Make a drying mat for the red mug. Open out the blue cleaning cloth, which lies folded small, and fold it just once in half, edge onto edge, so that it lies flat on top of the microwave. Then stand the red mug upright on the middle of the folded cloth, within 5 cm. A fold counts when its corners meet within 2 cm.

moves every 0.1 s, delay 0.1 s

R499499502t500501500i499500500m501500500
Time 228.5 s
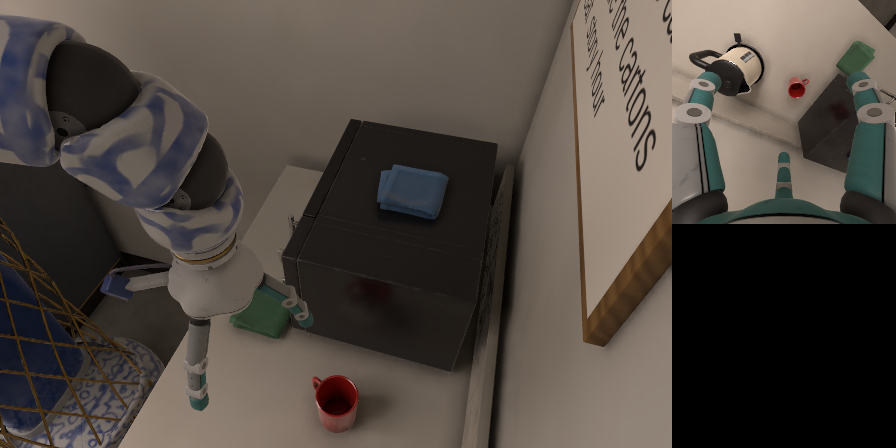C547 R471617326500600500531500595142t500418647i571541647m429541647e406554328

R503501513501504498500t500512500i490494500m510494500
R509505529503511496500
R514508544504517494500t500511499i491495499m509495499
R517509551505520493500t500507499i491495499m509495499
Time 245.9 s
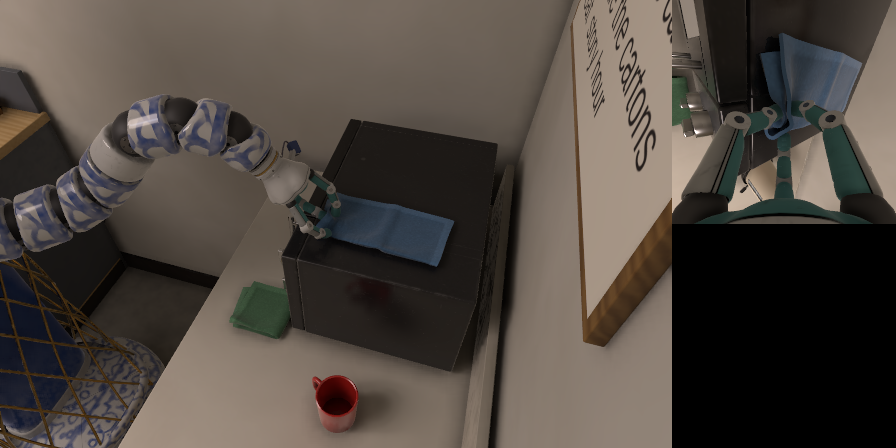C547 R496660413564577494559446440024t500491647i513507649m468519646e394639414

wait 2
Rt500488500i508505499
hold
Ri508506499
Ri508506498
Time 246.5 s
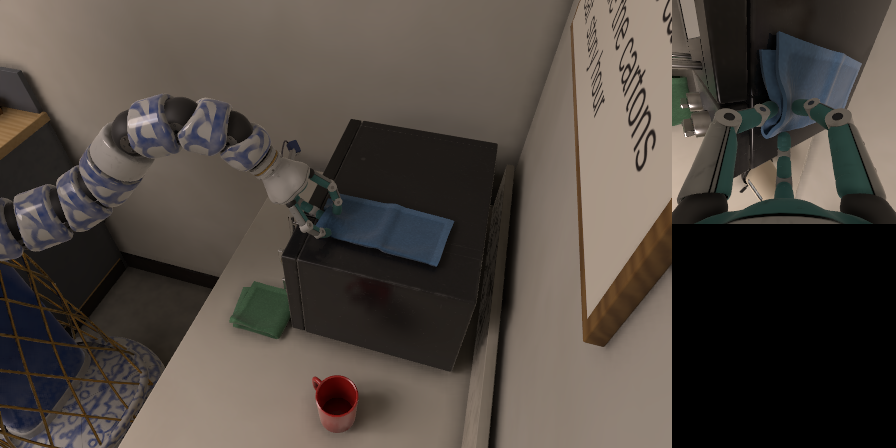C547 R496660413564577494559446440036t500480647i519511648m468519646e394639414

Ri510506499
Ri511506500
Ri509505500
hold
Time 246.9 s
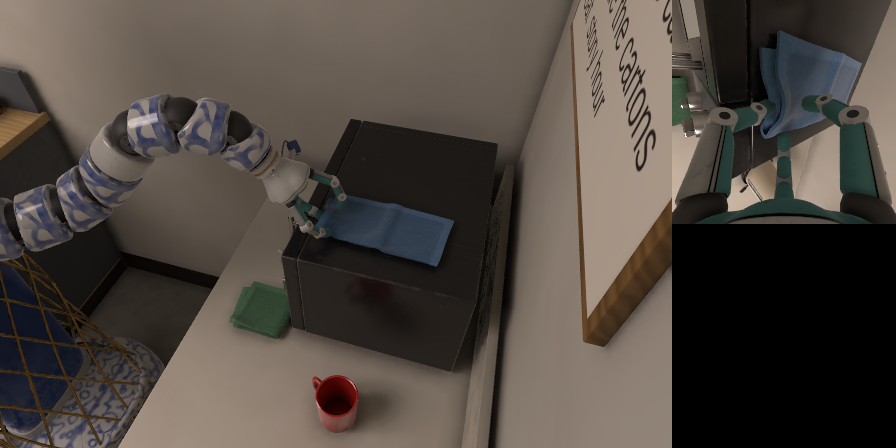C547 R496660413564577494559446440044t500479647i529517647m468519646e394639414

hold
hold
R492500501t500486500i498499500m502499500e494501506
R486499502t500484500i499499500m501499500
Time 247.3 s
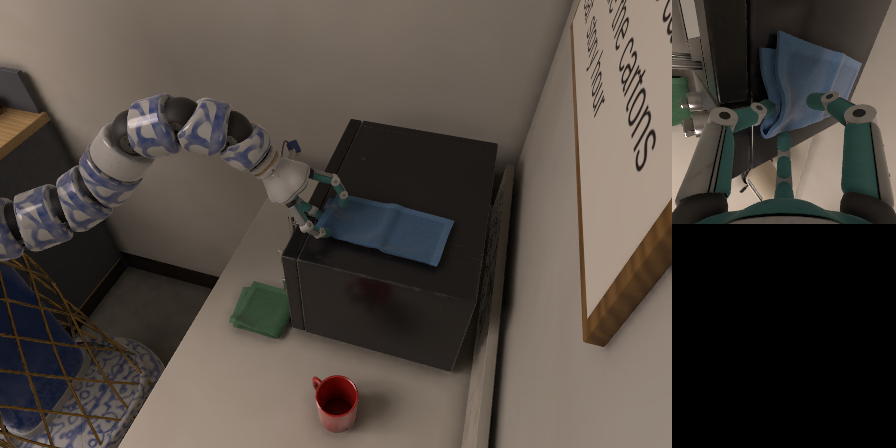C547 R496660413564577494559446440047t500479647i533519646m468519646e394639414

R481496502t500484500
R480491502t500484501
R483481502t500487501
R489469502500501500500t500494501
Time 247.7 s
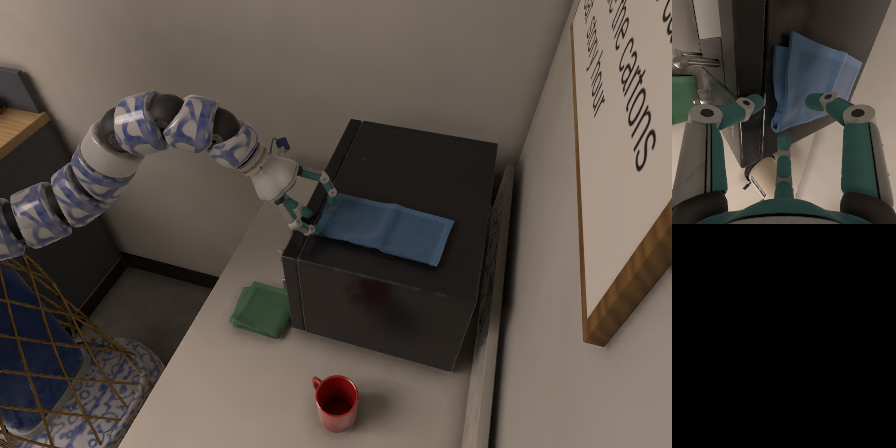C547 R491658414564577494559446440056t500463646i531518646m469518646e390640418

R501461502503505502500t500501500
R513457502506508503500t500504500
R524457502510512503500t500504500
R528462502512513504500
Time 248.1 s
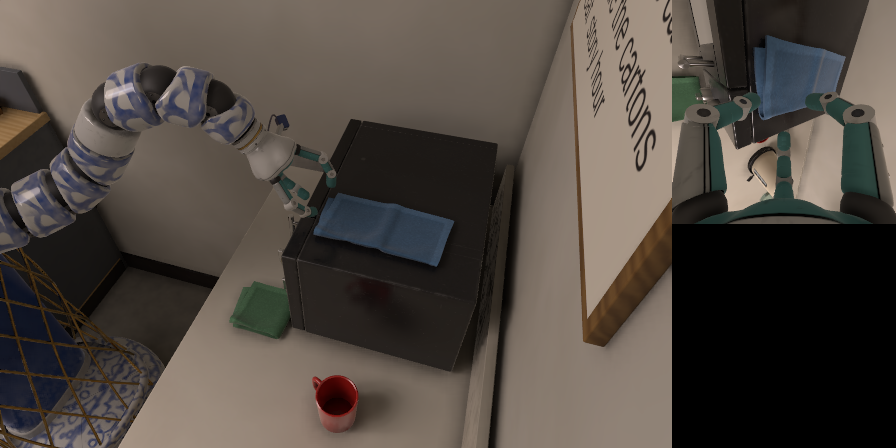C547 R492646414562578493556450435057t500462646i532518646m469518646e393631419

R530462501512513504500
R529466501512513504500e535449473
R527468501512512503500
R519475501509509502500
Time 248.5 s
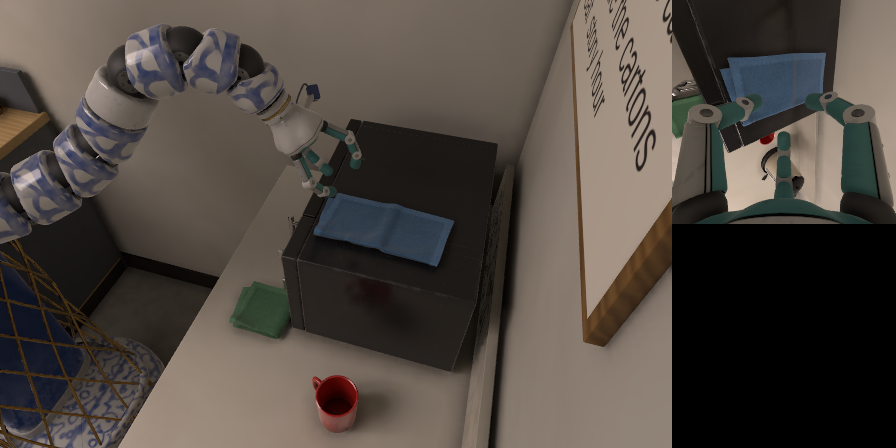C547 R502633415558582495547462420056t500464646i532518646m469518646e405614411

R509488501
hold
R499498501
R499500501
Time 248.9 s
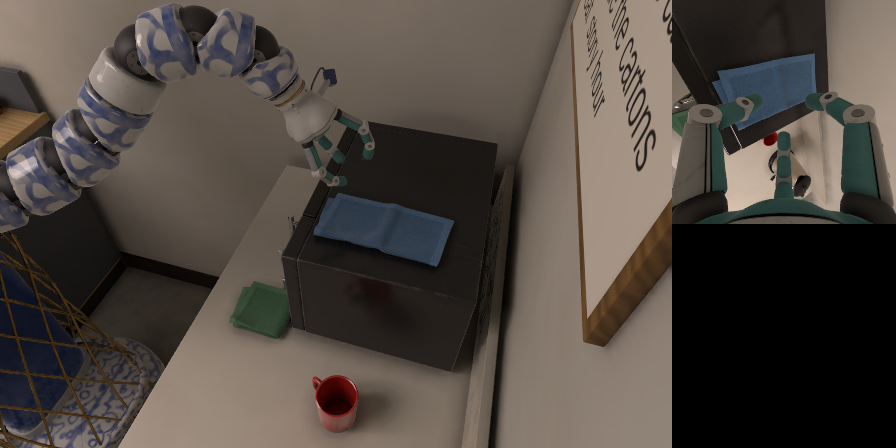C547 R506629415556583496542467416056t500464646i532518646m469518646e411604407

hold
R499500501
R499501502
R500512508496495500500
R502528515492489501500
R504540521488484501500
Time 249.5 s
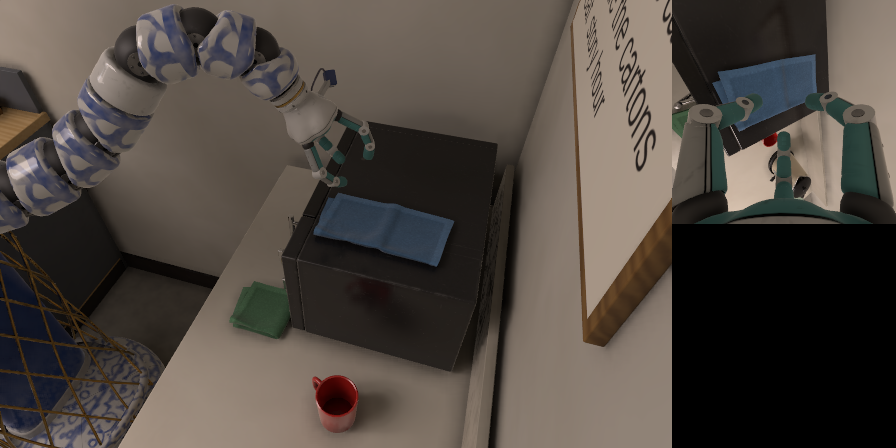C547 R506631416556583496545466418056t500464646i532518646m469518646e410606408

R505545524486482501500
R505544523487482501500
R503543521488484501500
R502538515491488500500
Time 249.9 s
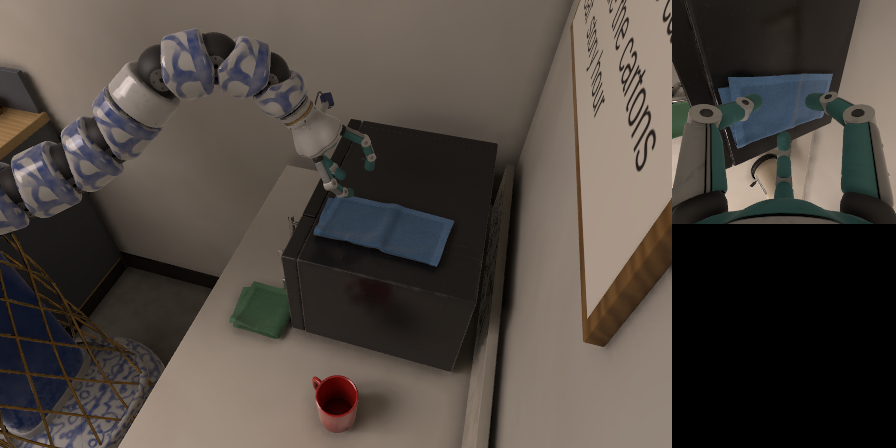C547 R508645423555583495559456432056t500464646i532518646m469518646e410611411

R499530509
R499519504
R498512502
R499507501
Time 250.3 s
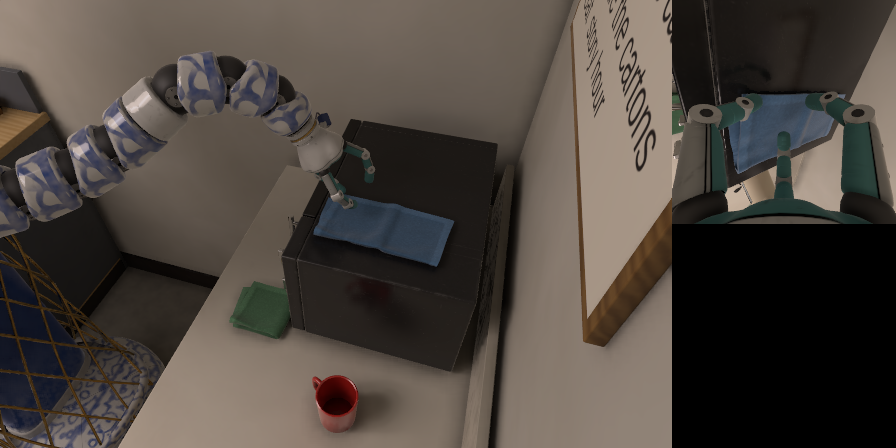C547 R509656427555583494566452442056t500464646i532518646m469518646e409618413

R498505500
R497503501
R494502501
R492501502
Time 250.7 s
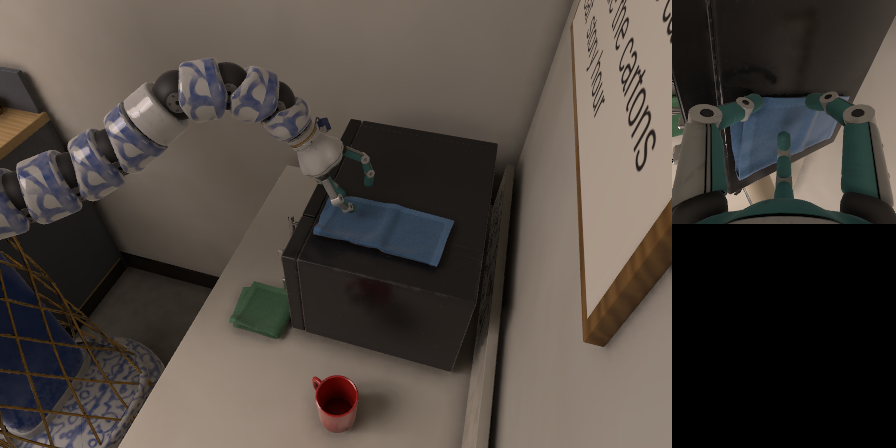C547 R509658427556583494566452442055t500465646i532518646m469518646e408619413

R491500502t500498501
R491499502
R491499502t500495501
R491499503t500495501
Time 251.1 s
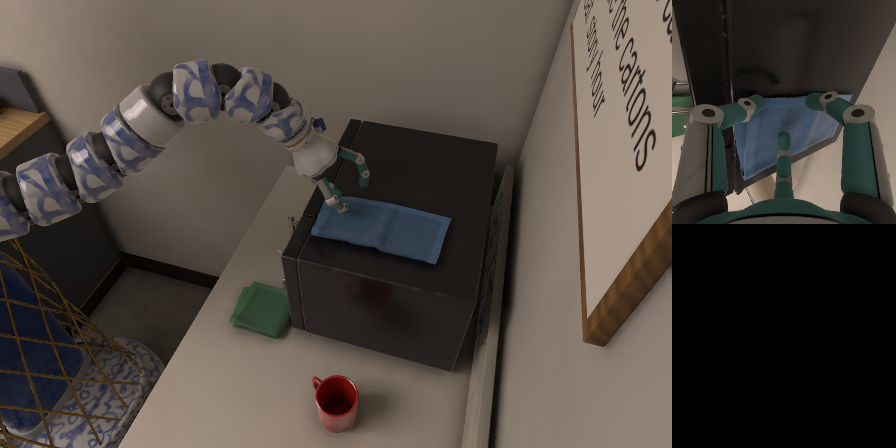C547 R506658427556583494566452442054t500467646i532518646m469518646e406622415

R492499502t500495501
R494495502t500495501
R496489501
R497481497502503500500t500496501
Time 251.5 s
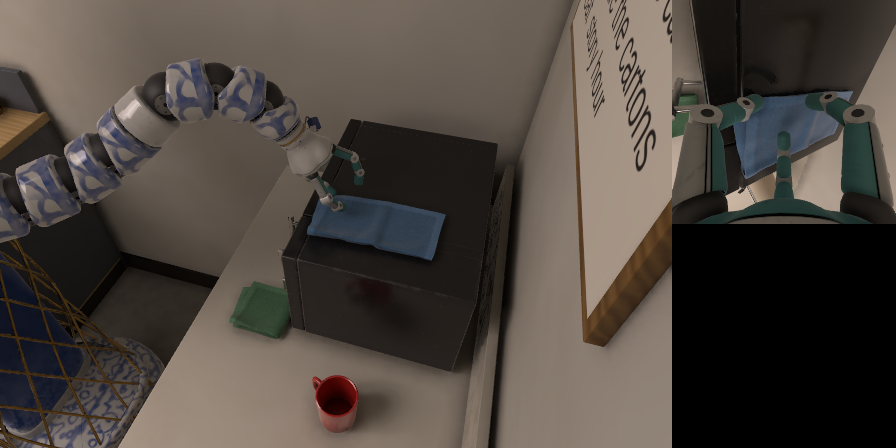C547 R504658428556583494566452442055t500464646i532518646m469518646e404623416

R498475492505506500500t500499500
R498470485508511499500t500502500
R498466479511514499500
R498465476513516499500
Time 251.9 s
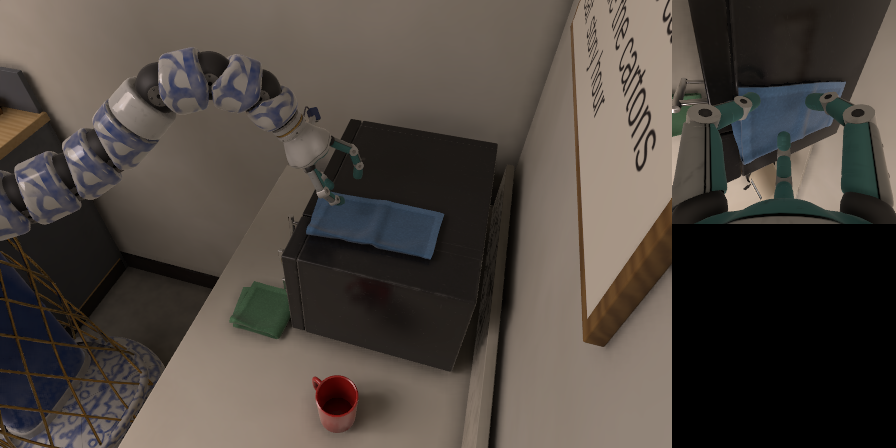C547 R503650425556583495561455434057t500462647i532518646m469518646e405618414

R497465475513517499500
R498473482510513499500
R499483490
R499494497502503500500
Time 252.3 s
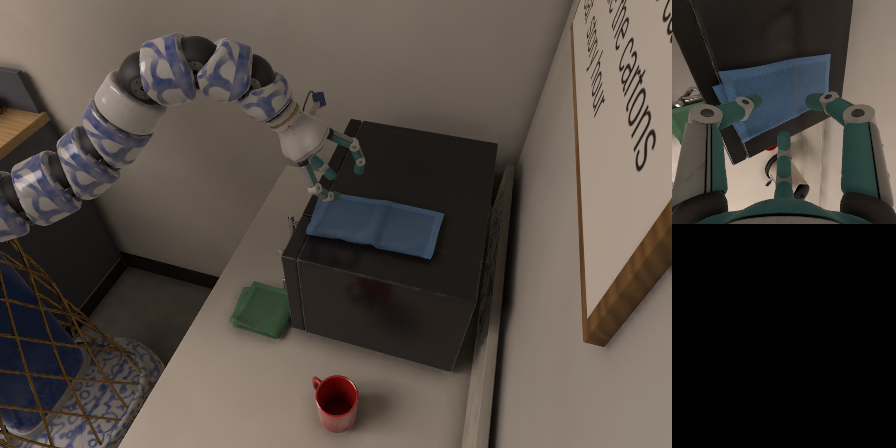C547 R503639417556583497547465419056t500463647i532518646m469518646e407614410

hold
R499500500
hold
hold
R495509502501500501500t500497499i503502500m497502500
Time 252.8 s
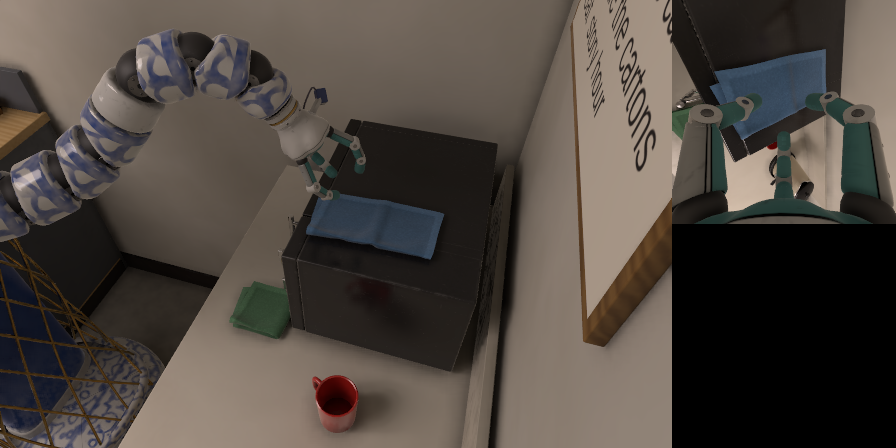C547 R503639417556583497546466418056t500463647i532518646m469518646e407613409

R490518503501501502500t500485499i513508500m486508500
R487526505501501502500t500481500i517510500m482510500
R487527505501501502500
R489526505501501502500t500492500
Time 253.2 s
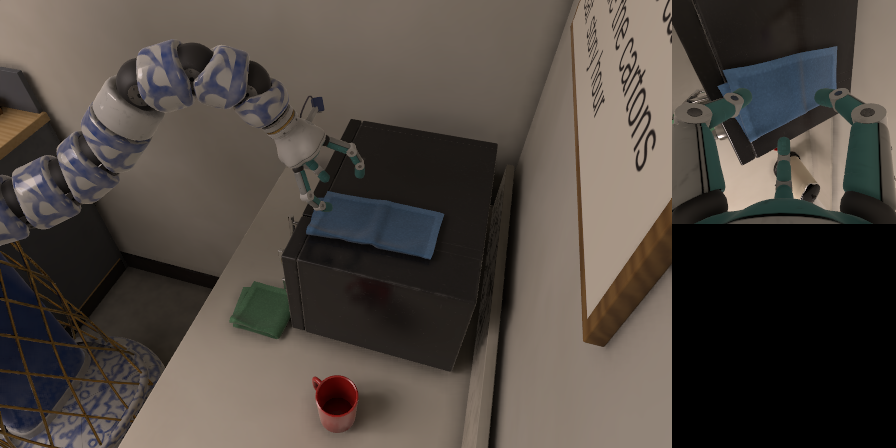C547 R500645418554584497546467417086t500448647i544525647m456525647e405617410

R491524503m497502500
R495521502
R497518501
R499514501
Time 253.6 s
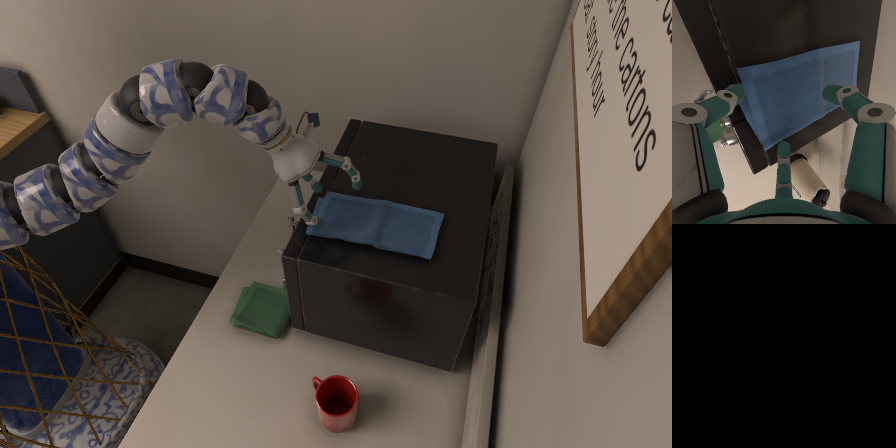C547 R498653419553585498546469417096t500443647i548528646m451528647e403624412

R499511501
R499509501
R499508500
hold
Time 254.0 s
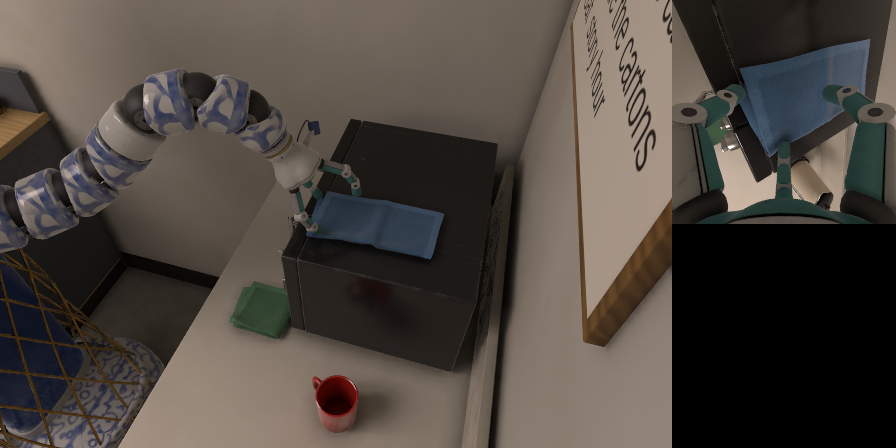C547 R498657419553585498546469417096t500443647i548528646m451528647e402627412

hold
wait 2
R499500499501501500500t500488500i510506500m489506500
R499499498501502500500t500484499i511506500m485507499
R499499497501503500500t500484499m484508499
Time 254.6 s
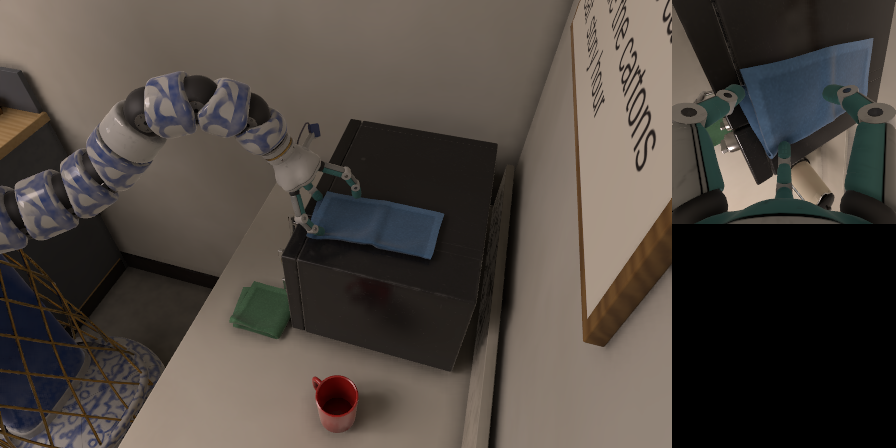C547 R498658418553585498546469416105t500439647i553530647m448531647e402628412

R499500497500503500500t500488498m487506498
R500500497501503500500t500491498
R500500497501503500500t500493499m499500500
R499500496501503500500m505498501
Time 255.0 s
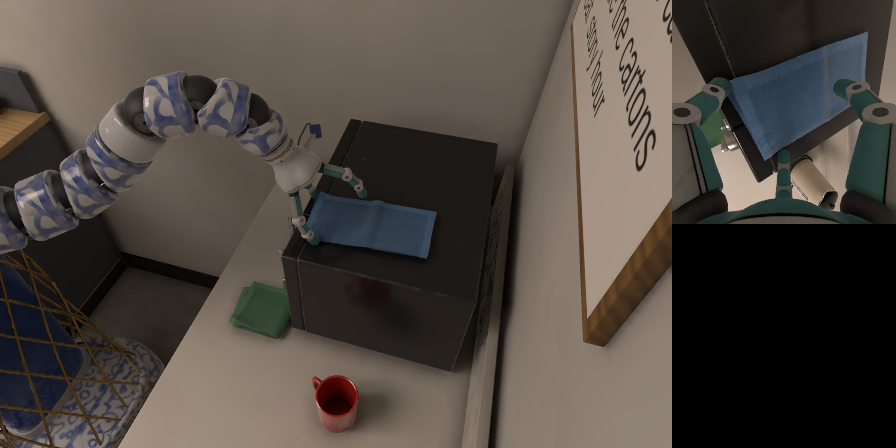C547 R498658417553585497543470415127t500428646i559534646m435537646e402628411

R499499497500503499500m506497501
Rt500500501
Rt500503501
R499500500499501500500t500505501
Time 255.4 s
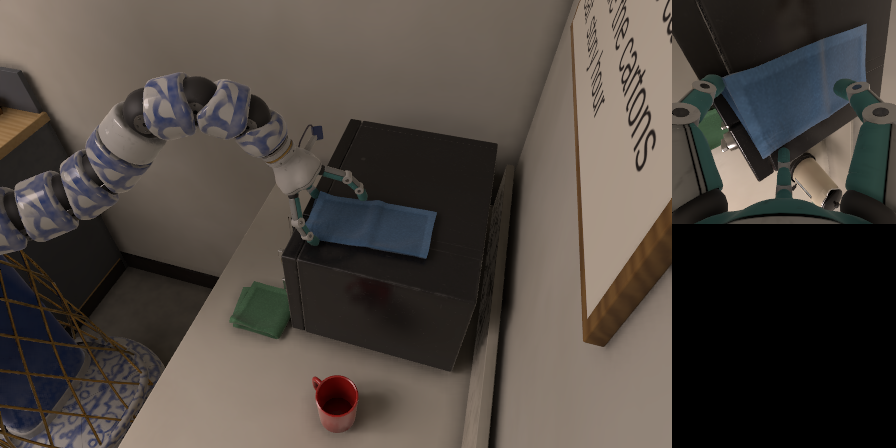C547 R498658416553585496540471413127t500423645i559534646m440535646e402628411

Rt500506501
Rt500506501
Rt500506501
Rt500503501i498499501m502499501
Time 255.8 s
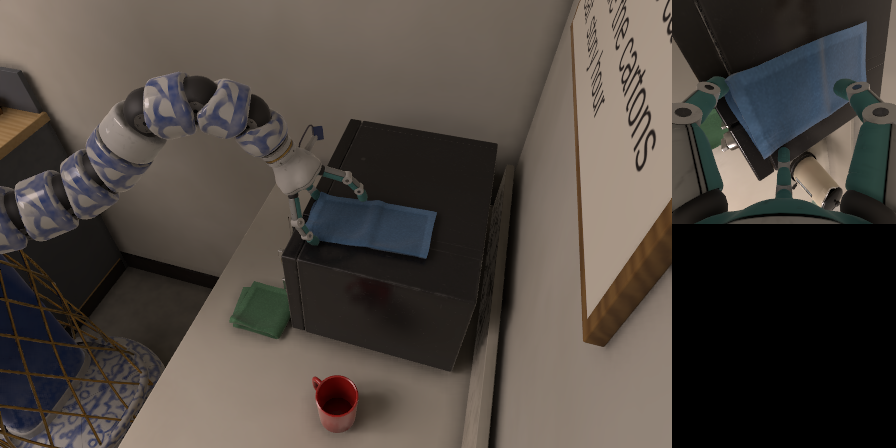C547 R498658415552585496539471413123t500429646i559534646m440535646e402628411

Rt500505501i492496501m508495501
Rt500508501i487493501m513493501
R499498501i489494501m511494501
R498496502i494497500m506497500
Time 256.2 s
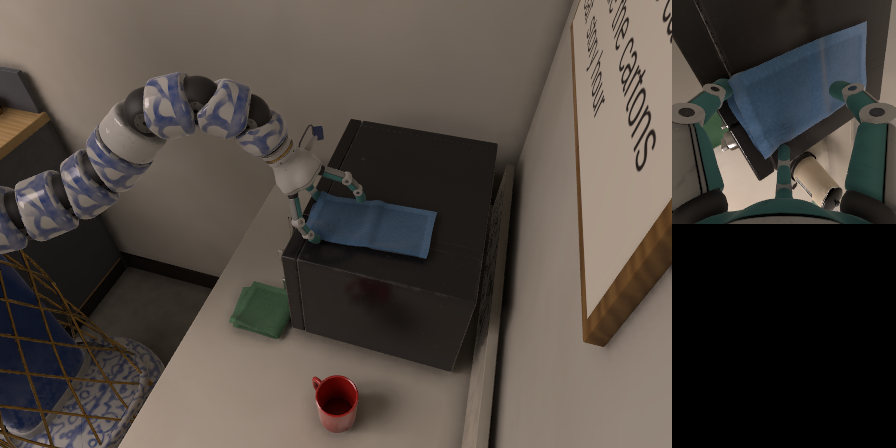C547 R498658415552585496539471413110t500434647i553530647m446531647e402628411

R496492502t500503500
R494489503i500500499
R495483502t500503499i500500499
R497477501t500503499i499499499m501499499
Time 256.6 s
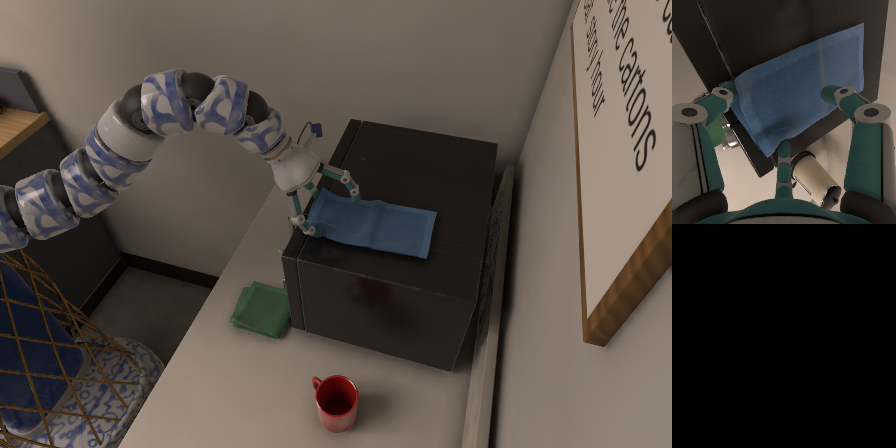C547 R497656416553585495539471413097t500439648i547527647m452528647e402627412

R501470500500500500500t500503499
R506463498501499500500t500493500i510506500m491505500
R509458497t500490500i513508500m487507500
R508466497i512507500
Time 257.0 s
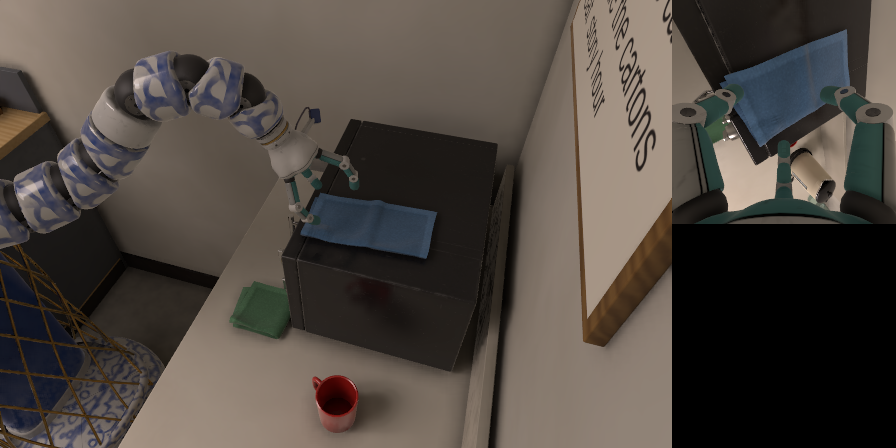C547 R497647416553585496540471413097t500441647i547527647m452528647e403621412

Rt500495500
Rt500498500
hold
hold
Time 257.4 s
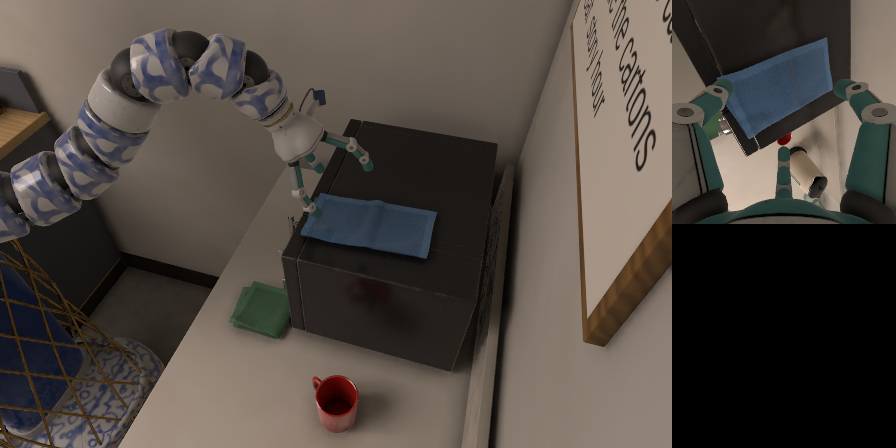C547 R500639415553585497540472413120t500431647i559534647m441534647e407613409

R515504491498497497500
R531508482497493493500
R543512474496491491500
R546514472496490490500
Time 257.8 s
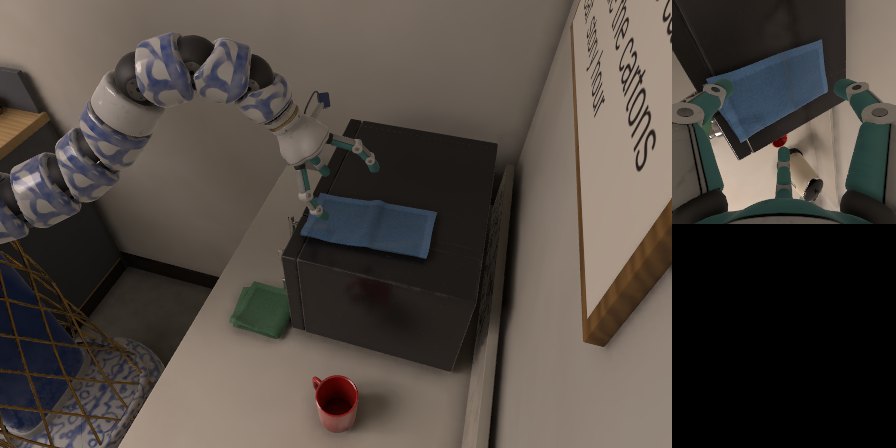C547 R504640413555583497542469415121t500431647i559534647m441534647e408614406

R546513472495490489500
R546515472495489489500
R543515473496490489500
R539518476497491491500
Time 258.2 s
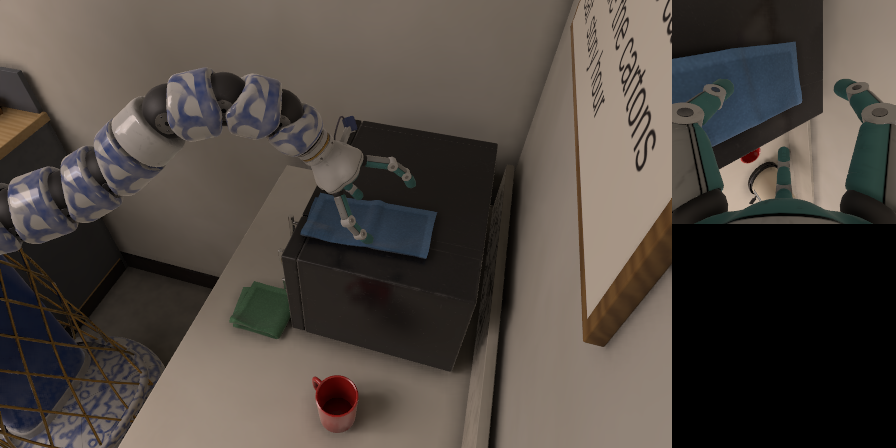C547 R523645402565576499548458423121t500431647i559534647m440534647e415615392

R528518483498494493500
R517519491
R508517498
R504513500
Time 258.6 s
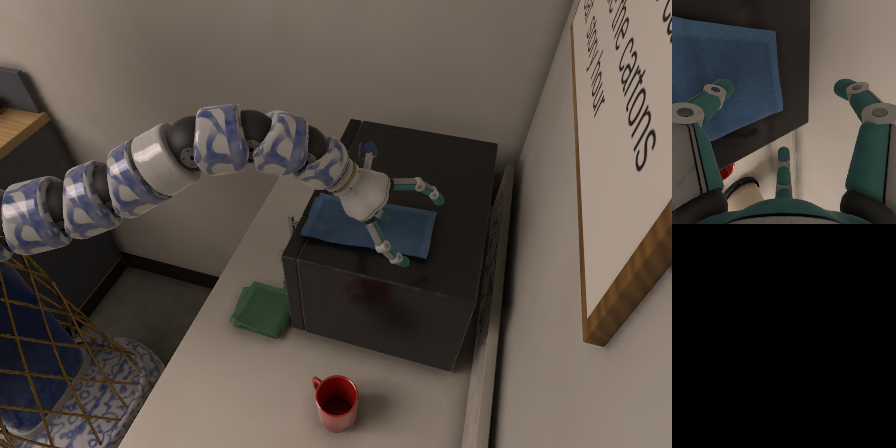C547 R532651396570571502550453427121t500431647i559534647m440534647e418616386

R506507499
R510503498
R513501497
R515501496
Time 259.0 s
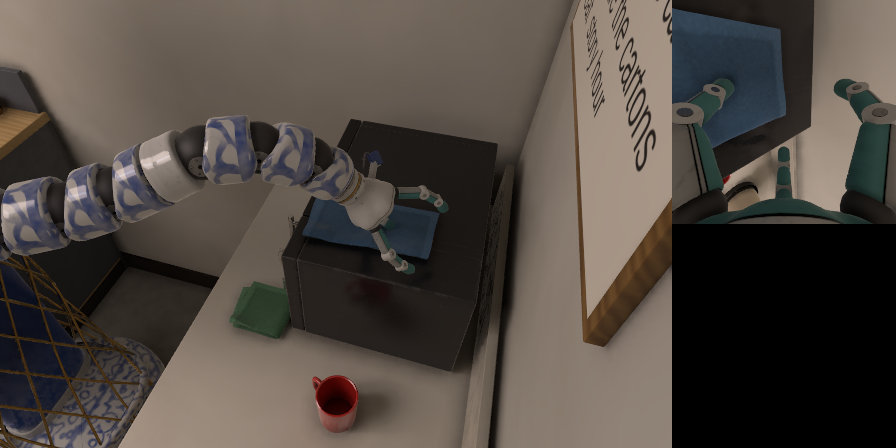C547 R534654396571571502550453427121t500431647i559534647m440534647e419615385

R516499496
R514499496
R508490498e509477500
R499482500500501500500e501493503
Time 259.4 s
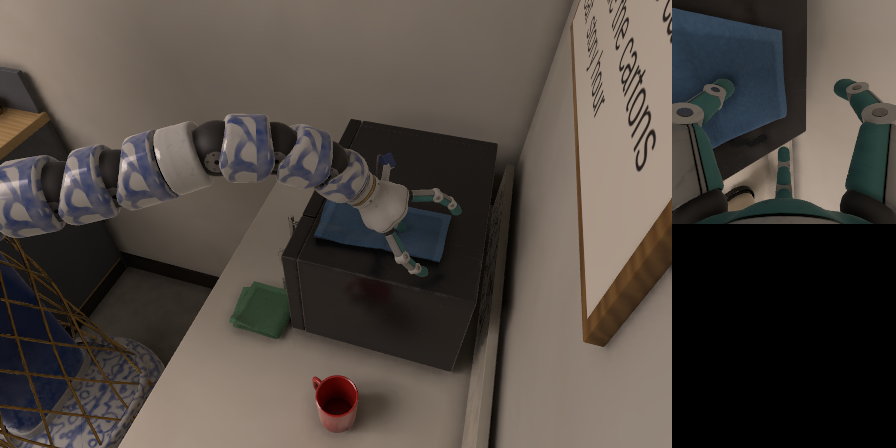C547 R540654395570571503550453427120t500432647i559534647m440534647e424605383

R483479508501502503500e493506506
R467477513501504505500e485505504
R457477516502505507500e481503506
R453475517503506508500e479501512
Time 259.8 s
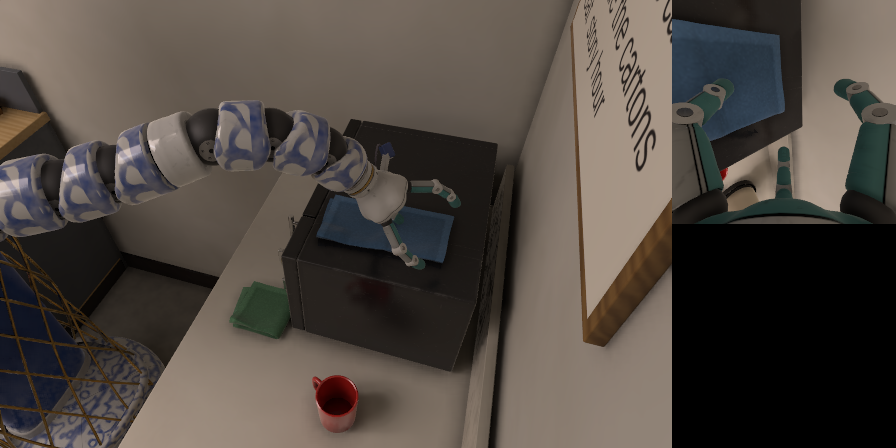C547 R536649396568573502550455426121t500431647i559534647m440534647e422606384

R450478519503507510500e481500520
R446478520503507511500e482500525
R448477519503507510500e482496525
R462483514502505507500
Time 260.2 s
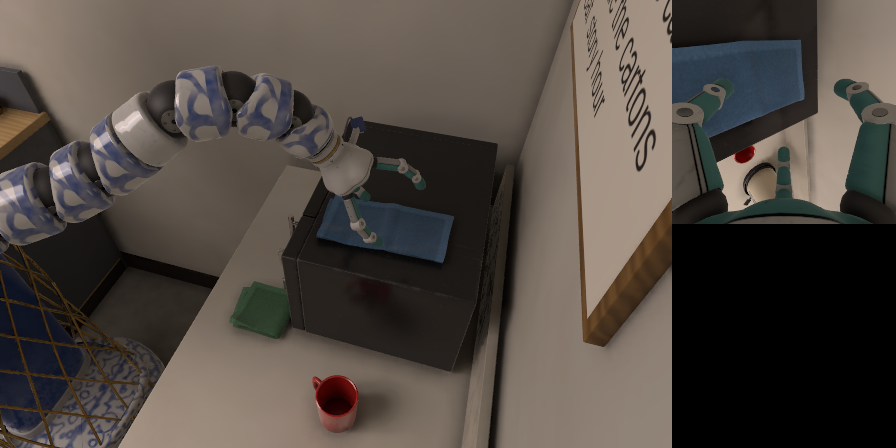C547 R517640403560580500548464420121t500431647i559534647m440534647e413608392

hold
R492497502
R498498501
hold
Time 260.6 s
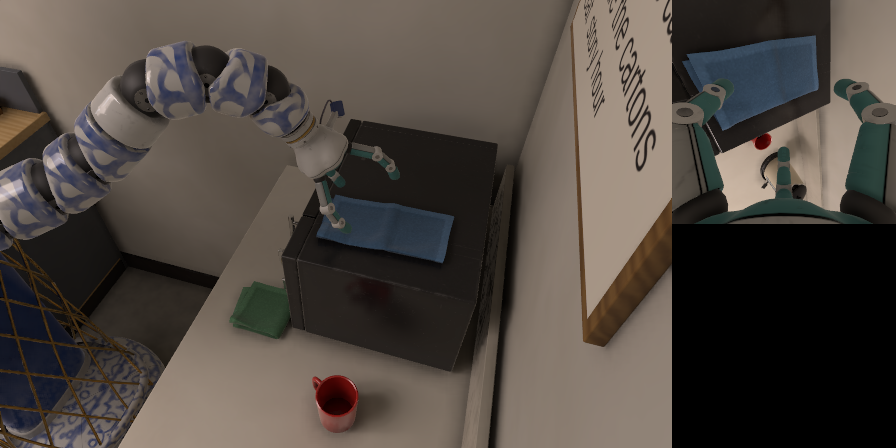C547 R510637405556583499547467418121t500431647i559534647m440534647e411607395

hold
hold
R497508480501503500500t500496500i504502500m496503500
R496516459502505500500
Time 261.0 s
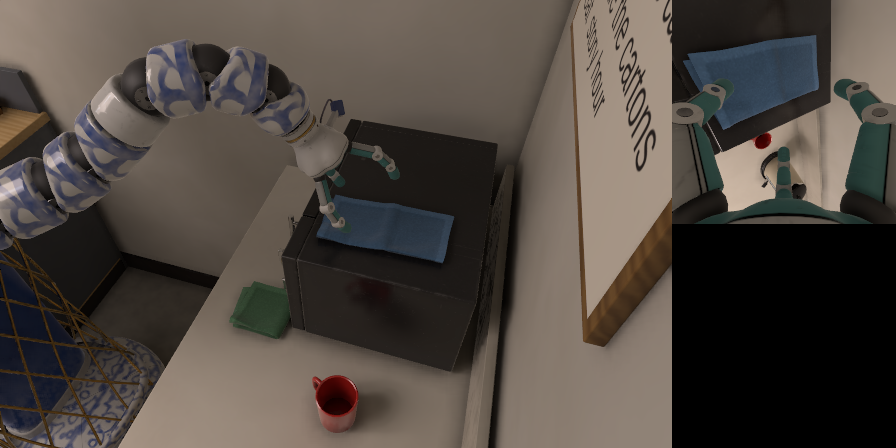C547 R510637405556583499547467418121t500431647i559534647m440534647e411607395

R495523442502508501500m497502500
R494524438502508500500
R493527438502508501500
R493530441502508501500
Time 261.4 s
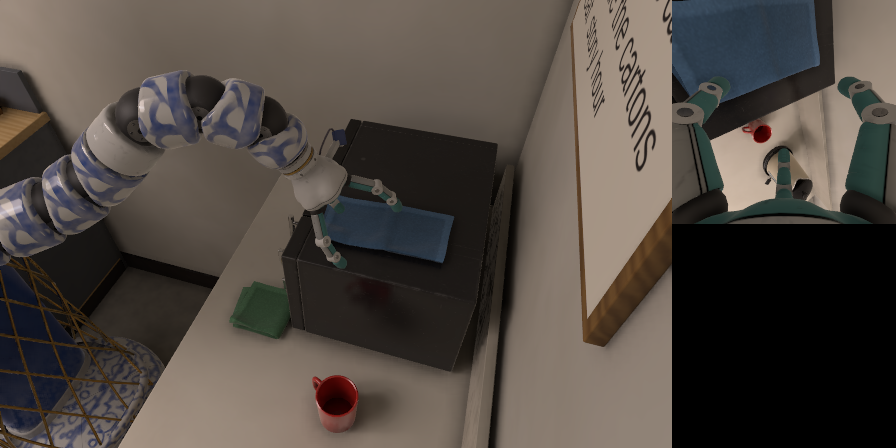C547 R509643388556583497541469414129t500427647i563536647m437537647e410614387

R494534444502508500500
R495540447501507500500
R495548453501505500500
R496551459
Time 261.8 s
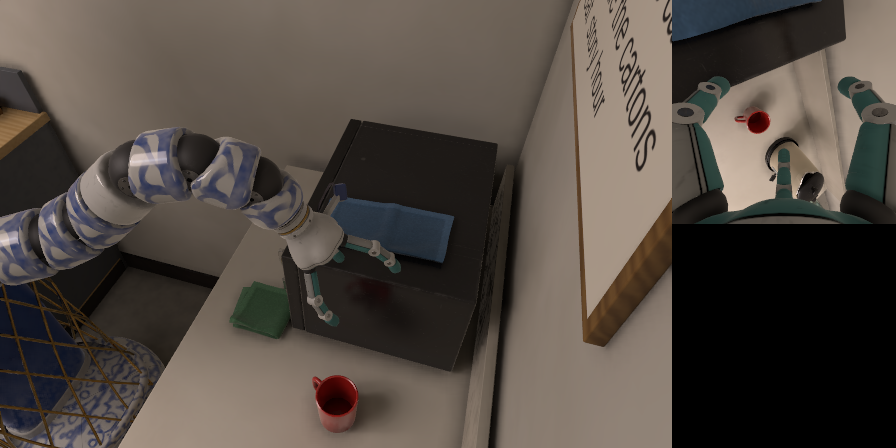C547 R507655368555583494533472410129t500427647i563536647m437537647e408625377

R496556464500503500500
R496559468
R496559473500502500500
R497555477
